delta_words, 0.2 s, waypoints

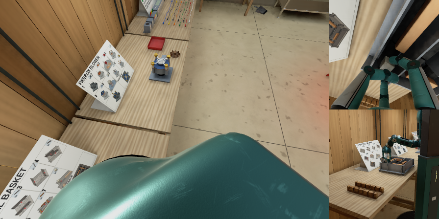R -332 769 -126, -6 99 -12, 97 3 -23, 31, tips 0 25 119, 20 11 153, -21 12 153. Base. Camera 856, 0 86 52, 100 0 0

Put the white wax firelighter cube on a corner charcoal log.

R right 0 open 8t500500500i505503500m494503498 B500500500
